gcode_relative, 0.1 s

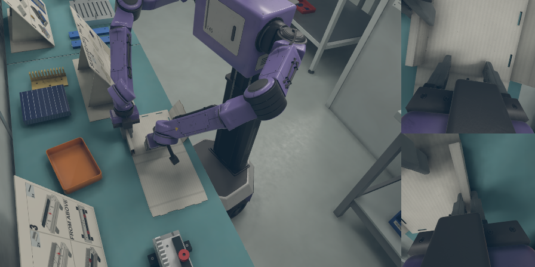R 531 -8 872, 0 0 -100, 96 -27 -1, 14. L 463 91 870, -12 -49 -87, -97 25 0, 66. Base. Camera 877 742 1820, -46 -47 -75, -79 61 10

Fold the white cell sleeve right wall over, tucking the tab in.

T1 G91 G1 X0.0 Y0.0 Z2.0 A0.0 B0.0 C0.0 S25.7
T2 G91 G1 X0.0 Y0.0 Z0.0 A0.0 B0.0 C0.0 S66.0
